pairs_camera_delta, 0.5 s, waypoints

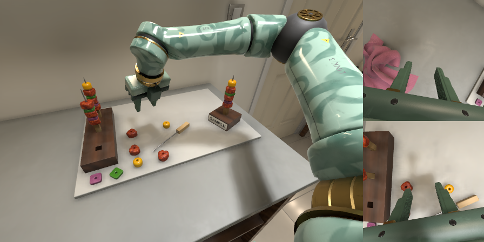R -115 -53 500, -26 49 83, 81 -36 47, 44. L -548 58 170, -28 50 82, 74 -42 52, 44. Base. Head -37 39. Camera 402, 0 -78 -62

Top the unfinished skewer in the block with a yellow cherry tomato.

R: position x=+60 y=+31 z=+63 rotation rx=+0.0 ry=+0.0 rz=-0.5 | L: position x=+0 y=+0 z=+0 rotation rx=+0.0 ry=-0.1 rz=+0.0
